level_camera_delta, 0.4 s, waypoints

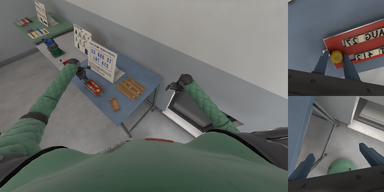R 256 692 481, -11 96 27, 99 13 -8, 110. L -580 751 649, 0 100 0, 30 0 -95, 34. Base. Camera 799, 0 85 52, 100 0 0

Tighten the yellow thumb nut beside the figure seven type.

R500500500500500499500 L500501500500421500482 B500500500
